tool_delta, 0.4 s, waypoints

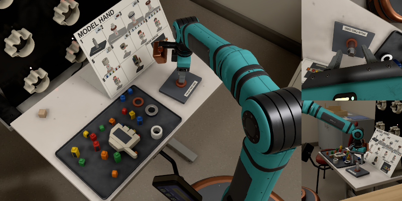R 113 1003 855, 0 100 0, -8 0 -100, 61. Camera 1089, -1 81 58, 100 1 0

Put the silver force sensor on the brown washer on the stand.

R457556468500500520500
